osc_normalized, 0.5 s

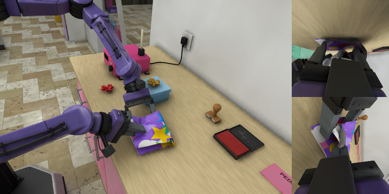R 640 164 47, 68 55 -49, 39 30 87, 6. L 639 218 27, 51 -50 -70, 81 55 19, 76. Camera 759 -252 517, -20 77 -60, 95 30 7

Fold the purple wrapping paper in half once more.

[-0.016, -0.012, -0.126, 0.152, 0.237, -0.129, 0.99, 0.000, 0.000, 0.000, 0.000, 0.000, 0.000, -0.64]
